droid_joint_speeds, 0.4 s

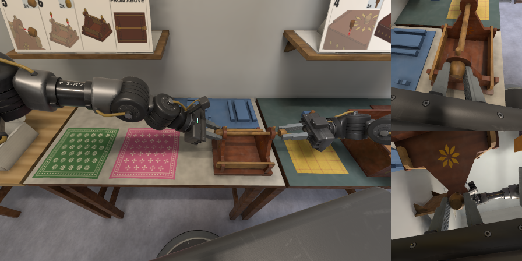R joints 106 99 -130 111 -15 56 53, 370 -393 138, 27 95 -17, -96 27 0, 25. L joints 98 6 -108 107 -19 -4 78, 429 -177 138, -3 -79 -61, -93 24 -26, 24. Torso joints 657. Base. Head -15 50. Camera 124 -20 549, 62 -17 -77, -26 -97 0

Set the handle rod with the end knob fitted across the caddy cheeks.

[-0.26, -0.03, 0.18, 0.00, 0.12, 0.01, 0.03, 0.86, 0.00, 0.00, 0.00, 0.00, 0.00, 0.00, 0.00, 0.87, -0.001, 0.000, 0.000, 0.000, 0.00, 0.00]
